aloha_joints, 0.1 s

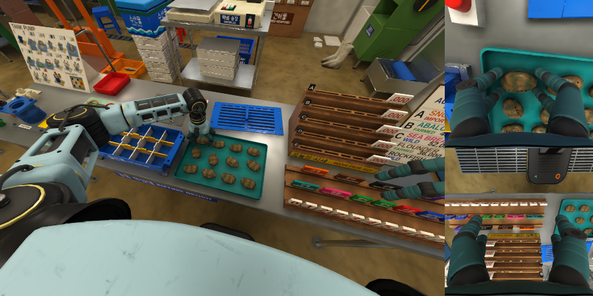R joints 109 90 -71 136 119 -115 -38, 283 -313 312, 0 0 -100, 0 100 0, 112, tips 19 -66 131, 19 66 131, -19 66 131, -19 -66 131. L joints 64 46 -79 96 -109 83 -36, 485 207 20, 0 0 -100, 10 -100 0, 47, tips 19 32 131, 19 -32 131, -19 -32 131, -19 31 131. Torso joints 685. Base. Camera 125 17 572, 52 14 -84, 25 -97 0
[1.118, 0.809, -1.387, 1.669, -1.898, 1.451, -0.624, 0.42, 0.019, 0.032, 0.131, 0.019, -0.032, 0.131, -0.019, -0.032, 0.131, -0.019, 0.031, 0.131, 1.903, 1.570, -1.242, 2.369, 2.075, -2.012, -0.656, 1.00, 0.019, -0.066, 0.131, 0.019, 0.066, 0.131, -0.019, 0.066, 0.131, -0.019, -0.066, 0.131, 0.685, 0.000, 0.000, 0.000]

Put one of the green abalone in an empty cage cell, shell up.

[1.115, 0.810, -1.388, 1.668, -1.901, 1.448, -0.626, 0.41, 0.019, 0.029, 0.131, 0.019, -0.029, 0.131, -0.019, -0.029, 0.131, -0.019, 0.029, 0.131, 1.903, 1.568, -1.242, 2.367, 2.074, -2.012, -0.656, 1.00, 0.019, -0.066, 0.131, 0.019, 0.066, 0.131, -0.019, 0.066, 0.131, -0.019, -0.066, 0.131, 0.685, 0.000, 0.000, 0.000]
